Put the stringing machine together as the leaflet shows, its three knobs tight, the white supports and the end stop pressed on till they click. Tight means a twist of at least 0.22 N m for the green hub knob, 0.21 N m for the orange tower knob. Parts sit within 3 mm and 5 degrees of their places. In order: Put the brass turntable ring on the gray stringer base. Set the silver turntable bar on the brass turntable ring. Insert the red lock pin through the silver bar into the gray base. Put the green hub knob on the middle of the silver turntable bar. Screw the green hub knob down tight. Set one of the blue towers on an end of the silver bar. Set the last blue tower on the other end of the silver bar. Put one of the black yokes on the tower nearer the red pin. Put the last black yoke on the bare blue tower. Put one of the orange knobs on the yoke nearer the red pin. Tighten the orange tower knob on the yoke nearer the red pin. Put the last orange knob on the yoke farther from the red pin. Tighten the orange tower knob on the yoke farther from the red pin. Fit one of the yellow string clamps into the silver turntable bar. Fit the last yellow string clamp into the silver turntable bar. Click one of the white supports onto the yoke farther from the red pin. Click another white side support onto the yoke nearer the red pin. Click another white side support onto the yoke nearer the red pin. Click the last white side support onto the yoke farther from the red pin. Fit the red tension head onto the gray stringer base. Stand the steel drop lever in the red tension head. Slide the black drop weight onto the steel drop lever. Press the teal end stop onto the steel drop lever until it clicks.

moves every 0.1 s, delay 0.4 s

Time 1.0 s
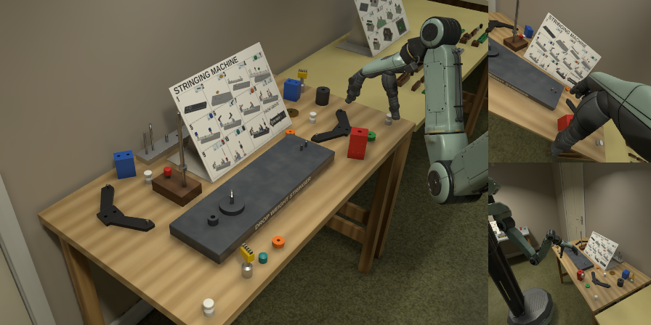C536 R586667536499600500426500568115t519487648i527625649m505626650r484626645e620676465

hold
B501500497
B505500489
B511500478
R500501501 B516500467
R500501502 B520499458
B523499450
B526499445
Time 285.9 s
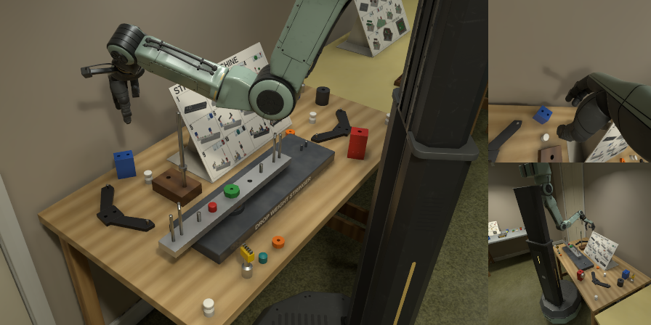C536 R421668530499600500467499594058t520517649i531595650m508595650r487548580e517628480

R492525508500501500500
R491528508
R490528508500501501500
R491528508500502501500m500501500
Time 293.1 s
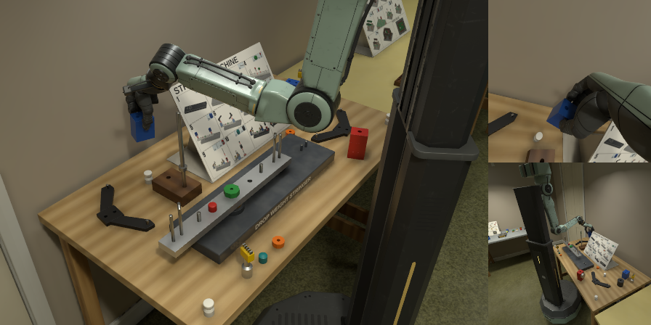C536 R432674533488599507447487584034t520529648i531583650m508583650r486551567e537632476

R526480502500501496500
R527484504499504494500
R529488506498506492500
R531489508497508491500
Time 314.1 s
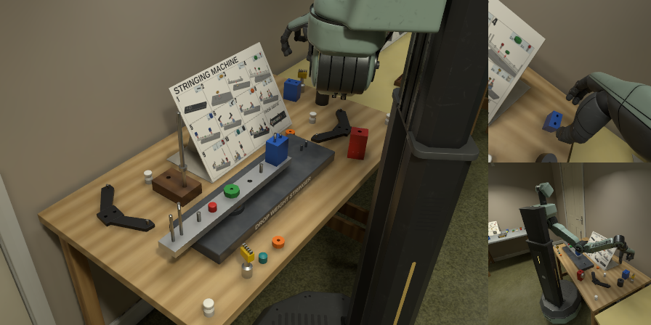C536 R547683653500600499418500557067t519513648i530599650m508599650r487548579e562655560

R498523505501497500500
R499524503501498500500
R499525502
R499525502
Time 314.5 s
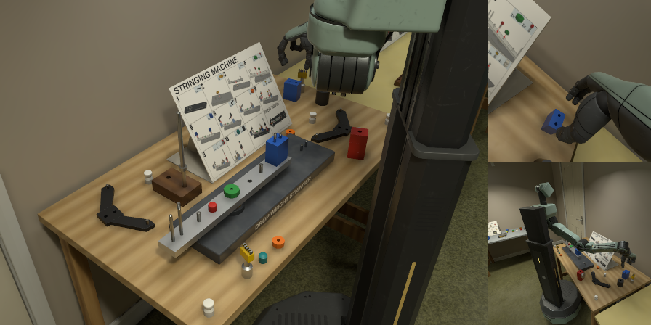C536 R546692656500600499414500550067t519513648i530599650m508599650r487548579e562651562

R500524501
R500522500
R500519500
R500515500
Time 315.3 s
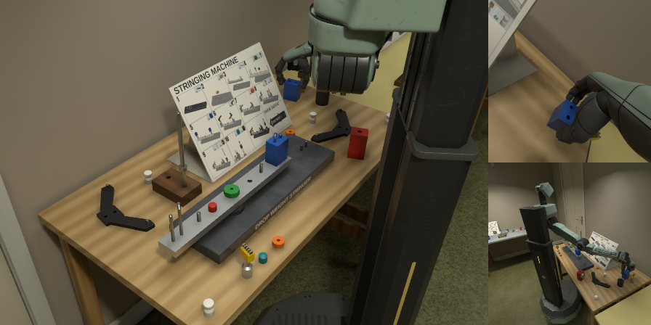C536 R545712658499600499412500548067t519513648i530599650m508599650r487548579e562650563

hold
hold
Rt500504500i500496500m500497500
Rt500508500i500493500m500493500
Rt500510500i500490500m500490500
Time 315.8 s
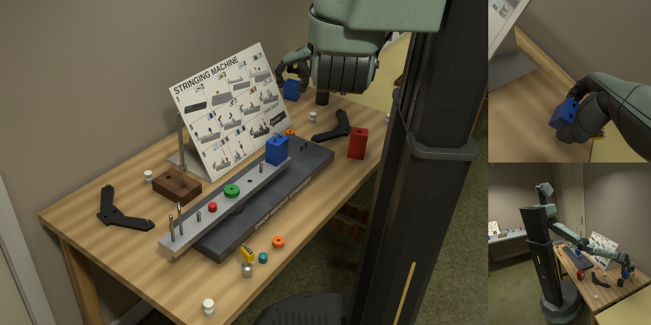C536 R545715658500600500412500548067t519513648i530599650m508599650r487548579e562649564

Rt500511500i500490500m500490500
Rt500499500i500501500m500501500
Rt501510498i500496499m500497498r500500499
Rt502523495i499490498m499490497r500500496
Rt503531492i499485497m499485496
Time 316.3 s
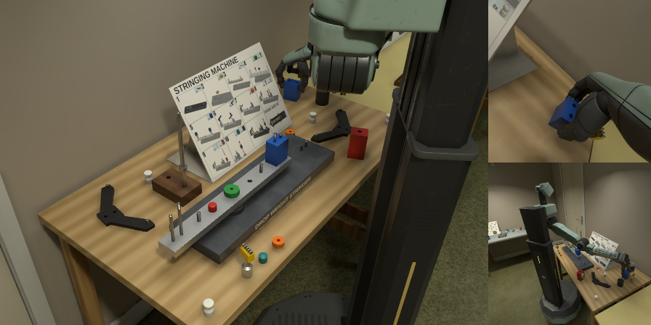C536 R545715658500600500412500548053t519520649i530592650m508592650r487548579e562649563

Rr500500496
Rt503532492i498482497m500483496r500500497
Rr500500497
Rr500501497
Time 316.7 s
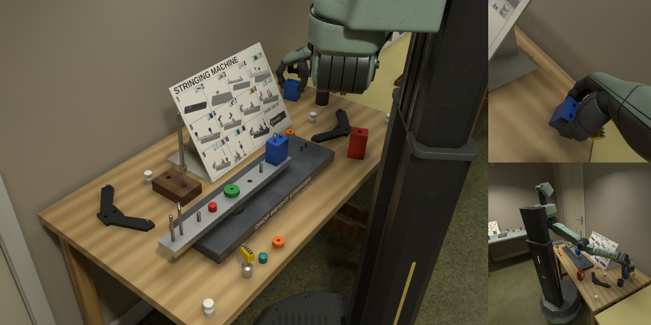C536 R545715658500600500412500548048t520523648i531590650m508591649r487548576e562649563

Rr500501497
hold
Rt502532492r500501497
hold
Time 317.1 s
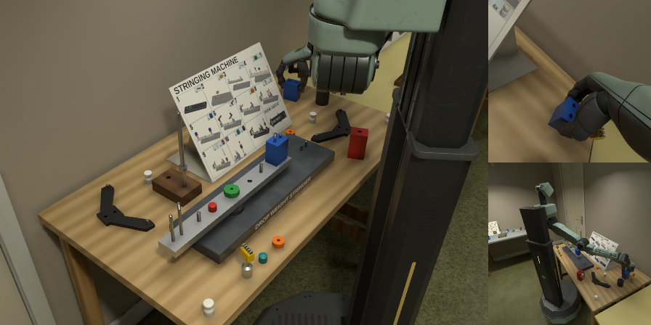C536 R545715658499600500412500548048t520523648i530590650m509590650r487549572e562649563

hold
Rr500502499
hold
hold
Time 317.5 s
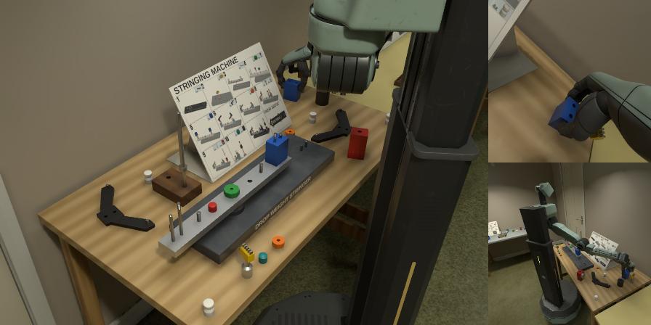C536 R545715658499600500412500548048t520523648i530590650m509590650r487550569e562649563

R500499500
R500496500e500494501
R500490500e500489501
R500483500e500484501
R500479499e500481501
R500474499e500479500
R500471499e500478500
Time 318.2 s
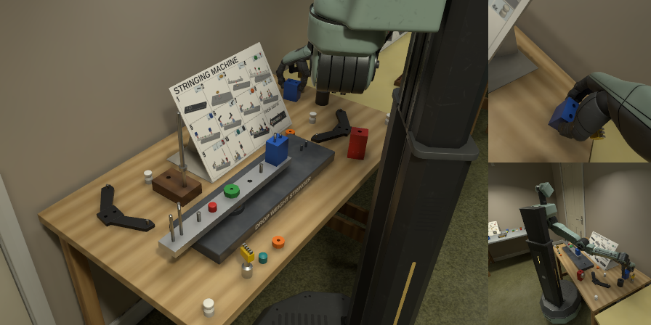C536 R545715658500600500412500548048t519523648i530589650m509590650r487552567e562649564

R500470500e500478500
R500473500e500477500
R500475499e500477501
R500476499e500477501
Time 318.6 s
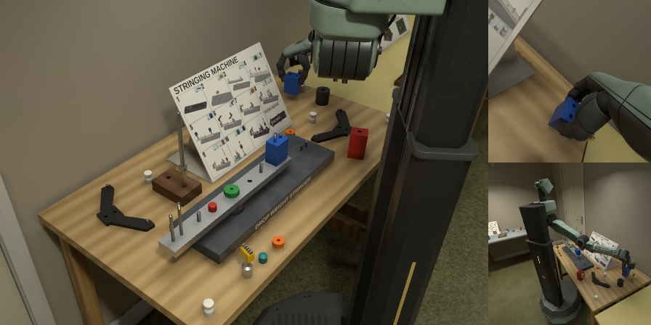C536 R545704658500600500412500548048t519523648i530589650m509590650r487552567e562638563

R500477499e500477501
R500477500e500477501
R500476500e500478501
R500476499e500478500
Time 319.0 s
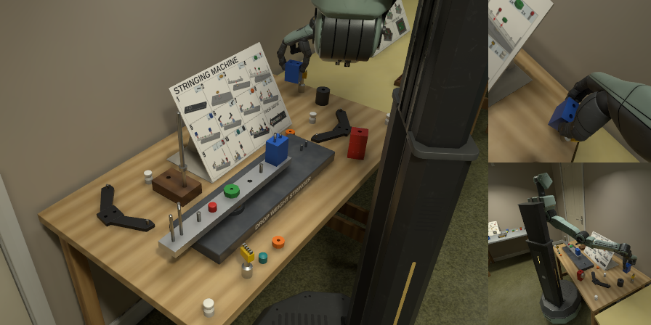C536 R545693658500600500412500548048t519523648i530589650m509590650r487552567e562628563

R500476499e500478500
R500477499e500477501
R500477500e500476501
R500476500e500477501
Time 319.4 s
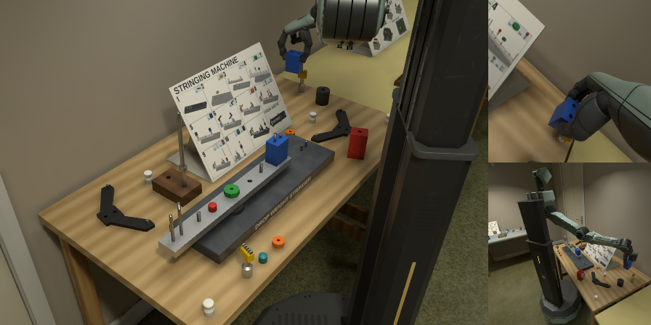C536 R545685658500600500412500548048t519523648i530589650m509590650r487552567e562621563

R500476499e500478500
R500476499e500478500
R500476499e500477501
R500476499e500477501
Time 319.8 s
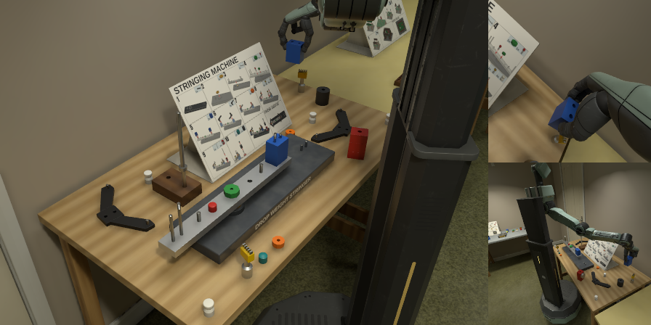C536 R545675658500600500412500548048t519523648i530589650m509590650r487552567e562611563

R500477499e500477501
R500479500e500476501
R500483500e500476502
R500488499e500483501
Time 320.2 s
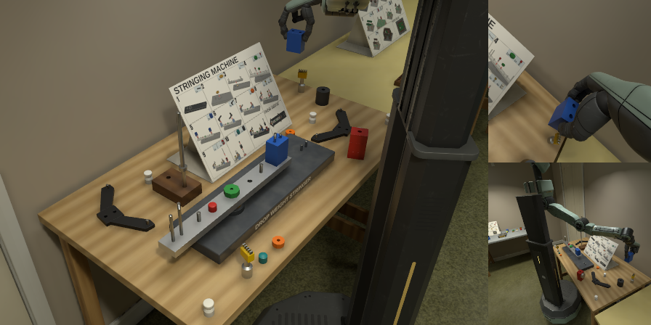C536 R545665658500600500412500548048t519523648i530589650m509590650r487552567e562601563

R500493499e500493501
Re500499501
R500497500
hold
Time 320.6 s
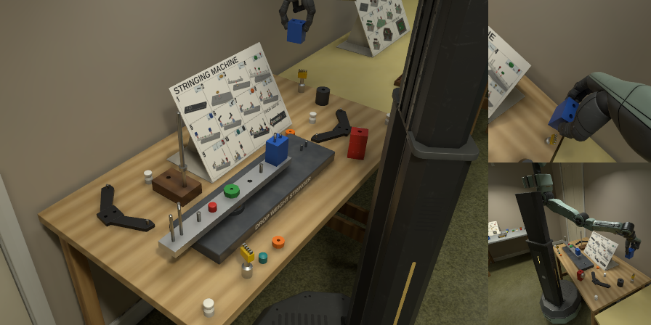C536 R545657658500600500412500548048t519523648i530589650m509590650r487552567e562591564

hold
hold
R500499496500499500500
R498500491501498499500
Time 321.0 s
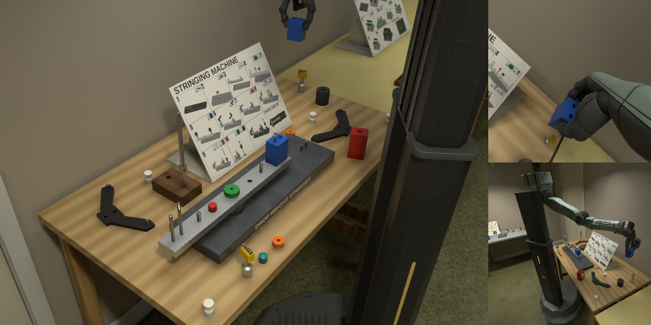C536 R545655658500600500412500548048t519523648i530589650m509590650r487552567e562589563

R496501485502498499500
R494501481503498499500
R493502477503497499500
R491503473503496499500
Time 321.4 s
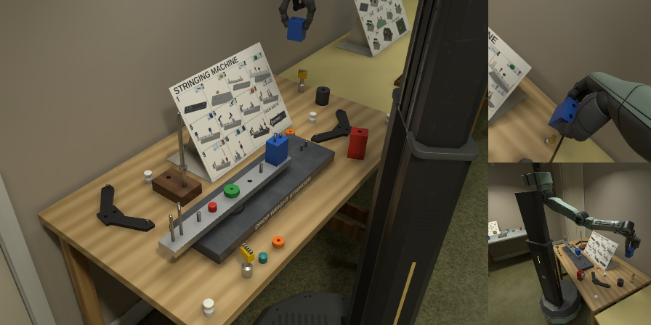C536 R545656656500600500412500547048t519523648i530589650m509590650r487552567e562593562

R490503471503496499500
R490503468503496498500
R489504464504495498500
R488506460504494498500
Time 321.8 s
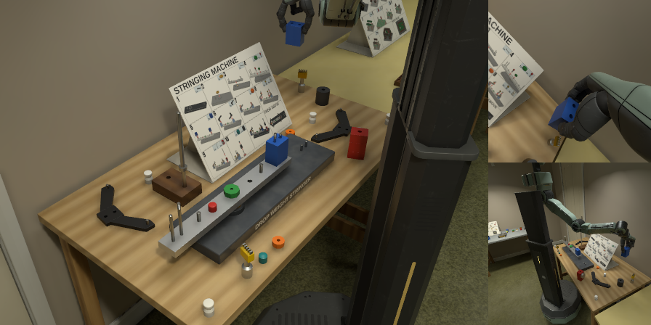C536 R543657648502600505410499544048t519523648i530589650m509590650r487552567e560606554

R489506458504494498500
R488506457505494498500
R488506456505493498500
R488507456505493497500
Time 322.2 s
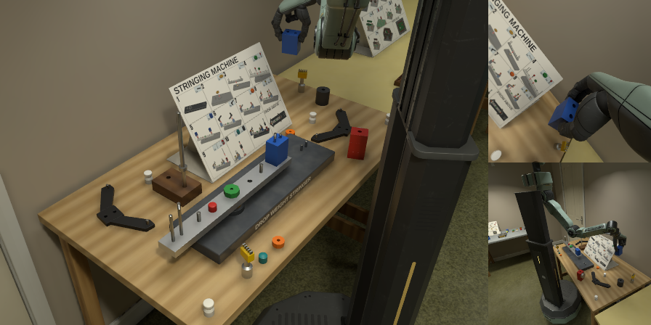C536 R538659632504599513407499536048t519523648i530589650m509590650r487552567e556626536

R488507456505494497500
R488507456505494498500
R488507456505494498500
R488508455505493498500
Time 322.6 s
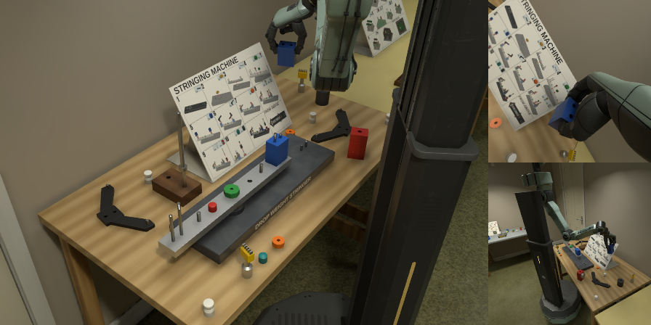C536 R533662615506598521404500528048t519523648i530589650m509590650r487552567e553635522

R488508456505493497500
R488507456504494497500
R487505457503494498500
R486505458501493498500
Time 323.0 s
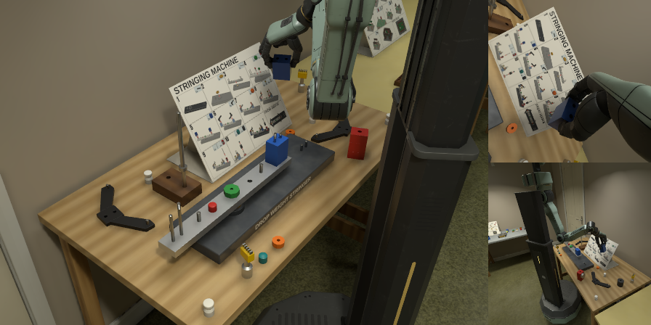C536 R528666594507595531402502518048t519523648i530589650m509590650r487552567e550646497

R485504460498492498500
R484503460495491498500
R483501460493490499500
R482500460491490499500
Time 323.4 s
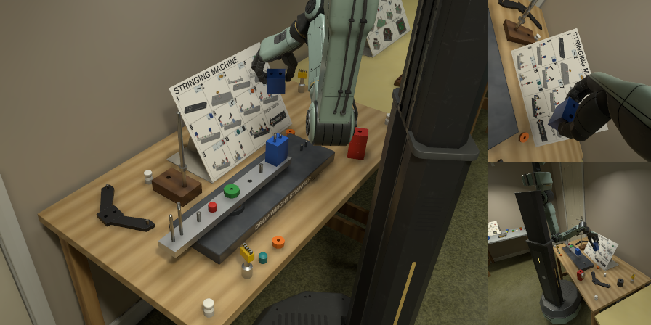C536 R523668577508593537401504510048t519523648i530589650m509590650r487552567e548648482

R482501461491491498500
R481501461491491498500
R479499461493490499500
R477497462494490500500
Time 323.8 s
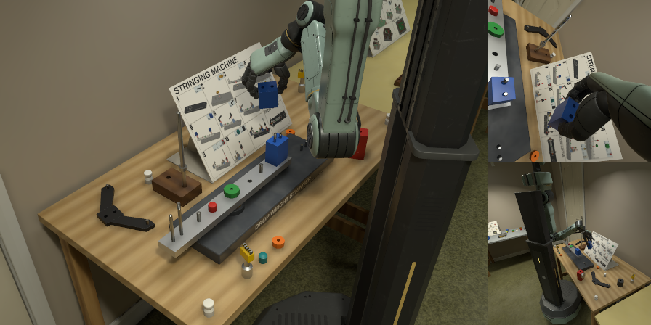C536 R516669559506595531400508496048t519523648i530589650m509590650r487552567e548649471

R475495464496491500500
R473494466498491500500
R471493465498491500500
R470493463498491500500
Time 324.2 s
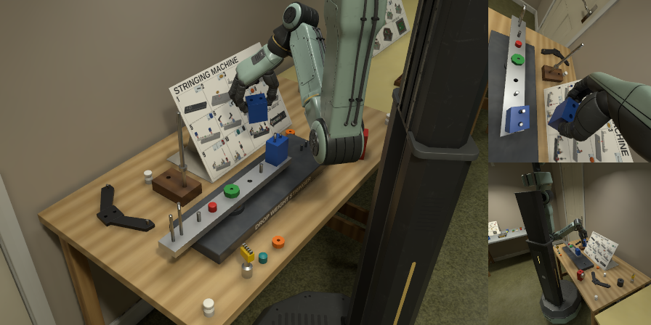C536 R507670541505597522402510481047t519523648i530589650m509590650r487552567e549649466

R471493465499490500500
R471492467499490501500
R470492467498491501500
R470492467498491501500
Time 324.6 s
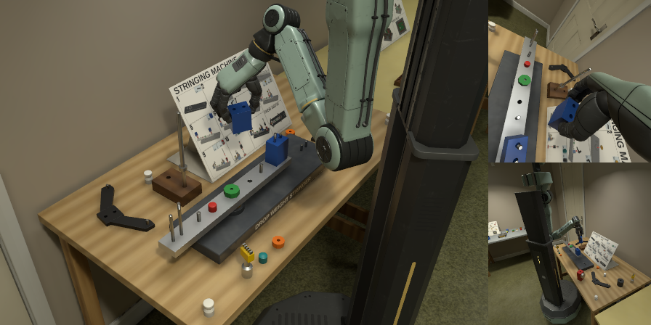C536 R494667523504598520406511466047t519523648i530589650m509590650r487552567e554648461

R471492466499490501500
R471492465499490501500
R471493465498491501500
R470493465498491501500
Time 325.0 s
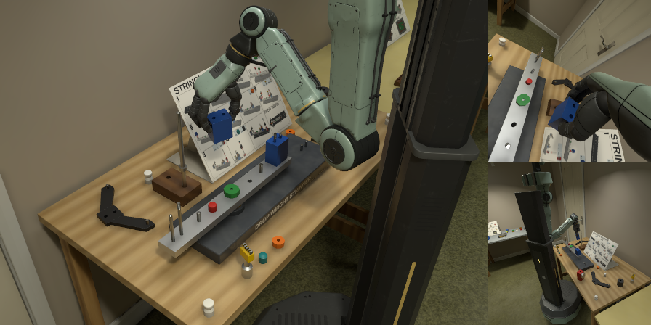C536 R483664510502598519411511455047t519523648i530589650m509590650r487552567e556648463

R469493466498491500500
R470493467498491500500
R475494465497491500500
R483496463496492500500
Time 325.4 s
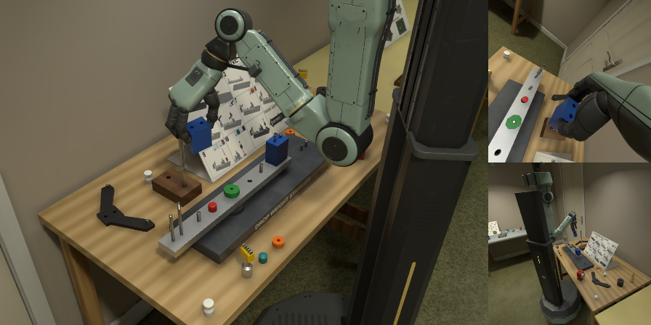C536 R471661495500598519419511443047t519523648i530589650m509590650r487552567e554649468

R493499461494493500500
R501501460492494500500
R506504460492494499500
R507505463492495499500
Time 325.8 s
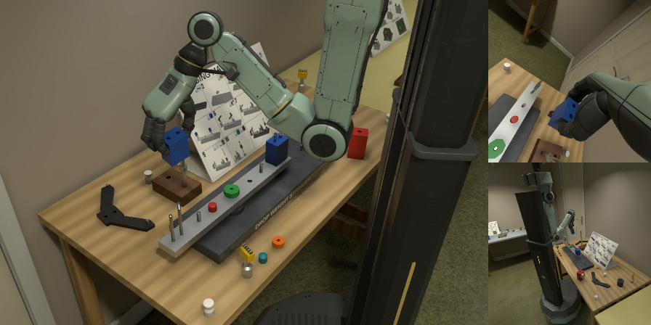C536 R459659480499599517427510432047t519523648i530589650m509590650r487552567e546649472

R506504469493496499500
R505503475494497499500
R503502483495498499500
R502501490
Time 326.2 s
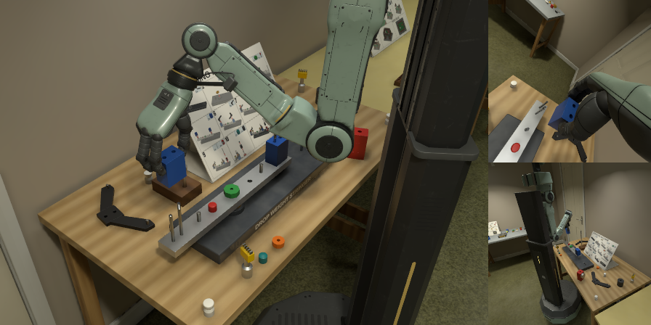C536 R461661462499600507434505425047t519523648i530589650m509590650r487552567e547649472

hold
hold
R500499500
R501501500
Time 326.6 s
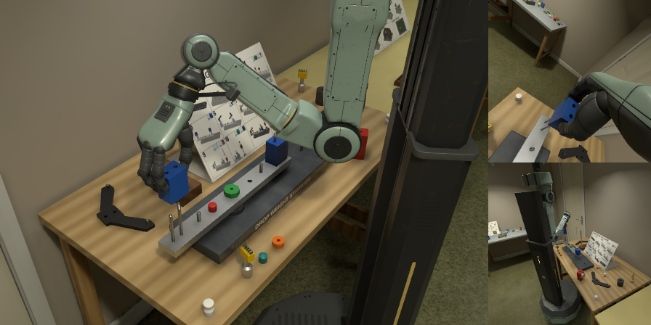C536 R463662452501600500437500422047t519523648i530589650m509590650r487552567e551649471

R501503501
R500505501500500501500
R500506501i499484497m498484495
R500507500500501501500
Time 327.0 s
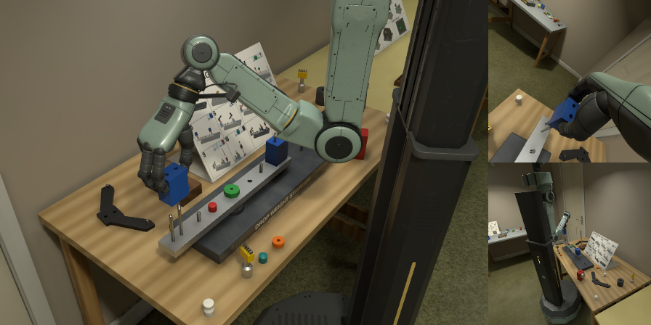C536 R463663451501600500437500422047t519523648i530589650m509590650r487552567e551649471

R500507500
R500506500
R500503500
R500501500501500500500
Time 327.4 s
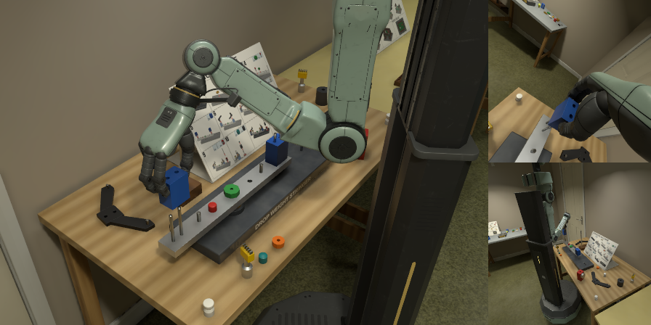C536 R463665452500600499437499422047t519523648i530589650m508589650r487552567e553649471

hold
hold
hold
R500499500
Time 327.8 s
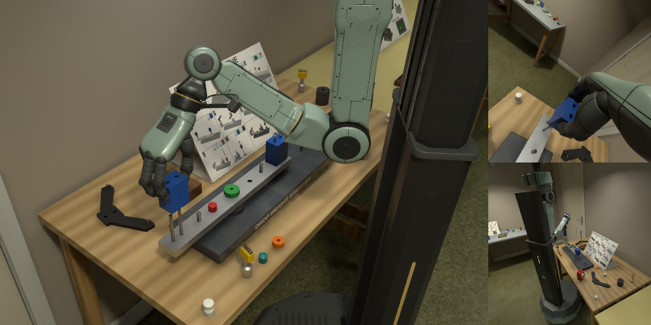C536 R463668452499600500437500423047t519523648i530589650m508589650r487552567e555649471

R499500500
R499501500
R500502500
R500504500
R500504499
R500504499
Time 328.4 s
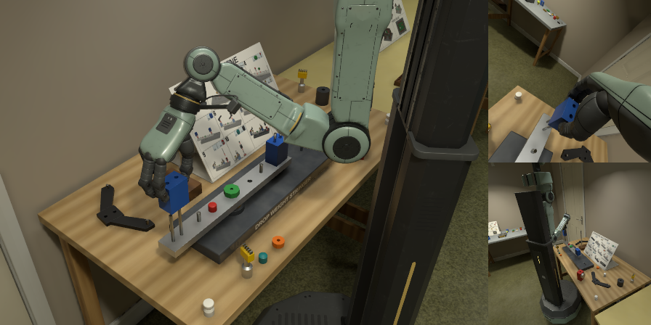C536 R462669452499600500437500423047t519523648i530589650m508589650r487552567e555649471

R500504500
R500504500
R500503500
R500503500
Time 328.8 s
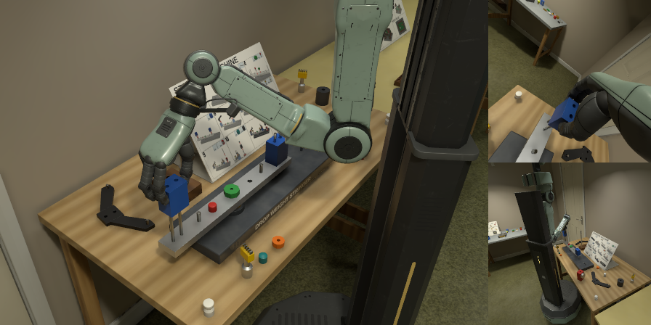C536 R462671452499600500437500423047t519523648i530589650m508589650r487552567e556649471

R501504501
R501504501
R500504500
R500503499
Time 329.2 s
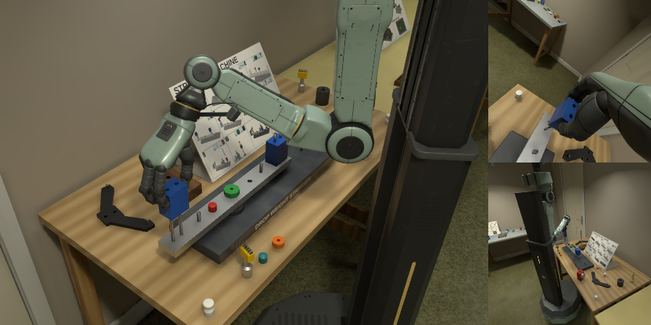C536 R462673451499600500437500423047t519523648i530589650m508589650r487552567e557649471

R500503499
R501504500
R501504500
R501504500
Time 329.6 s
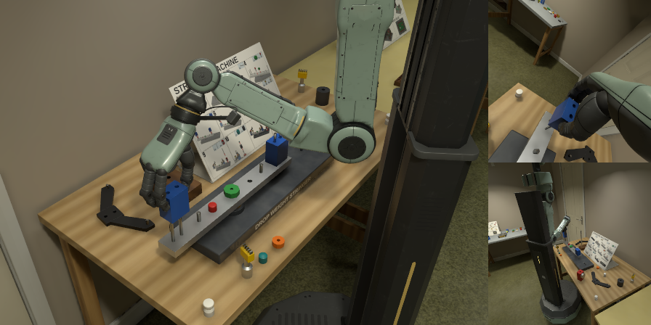C536 R462675452499600500437500423047t519523648i530589650m508589650r487552567e558648471

R500504500
R500504500
R500504500t501532492i499484496m500484495
R500503500
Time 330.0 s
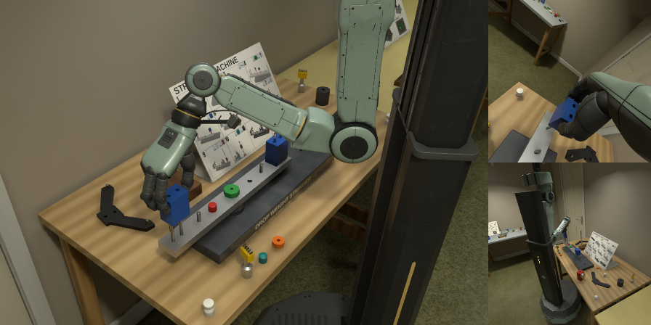C536 R463678451499600500437500423047t519523648i530589650m507589650r487552567e559648471

R500503500
R500504500
R499504500
R500504500
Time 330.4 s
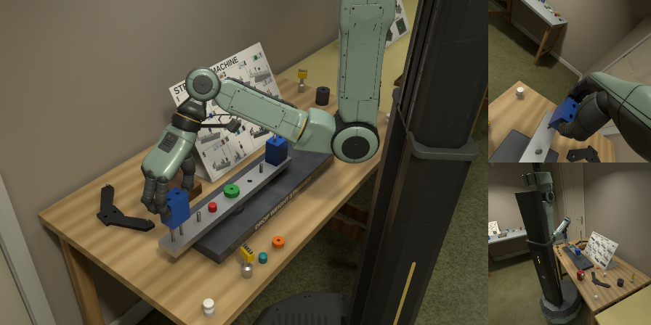C536 R462680451499600500437500423047t518523648i530589650m508590650r487552567e559648471

R500504500
R500503500
R500503500
R500504500t504532492
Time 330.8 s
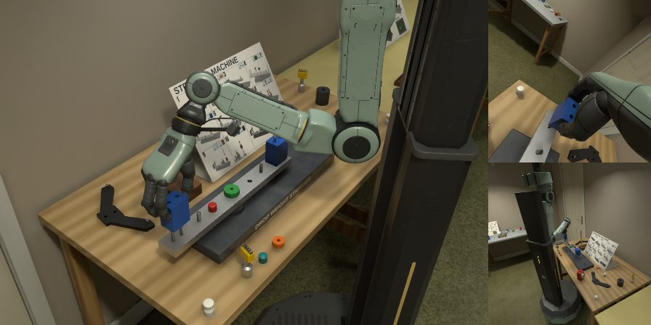C536 R462682451499600500437500423047t518522648i531589650m508589650r487552567e560648470

R500504500
R501504500
R501504500
R501503500
